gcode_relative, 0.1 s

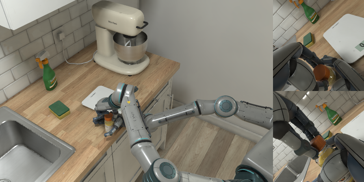R 666 344 53, 10 99 -9, 99 -9 8, 84, tips 15 -2 122, 21 97 121, 4 98 123, -12 98 120, -28 97 101. L 660 304 97, 0 0 -100, -96 -28 0, 31, tips 15 -20 122, 24 -67 123, 7 -67 123, -8 -29 64, -17 -31 57. Camera -21 738 945, 56 -50 -66, -66 -75 0

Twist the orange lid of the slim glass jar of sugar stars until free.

T1 G91 G1 X0.7 Y0.4 Z-0.5 A0.0 B0.0 C0.0 S84.5
T2 G91 G1 X0.0 Y0.0 Z0.0 A0.0 B0.0 C0.0 S16.1
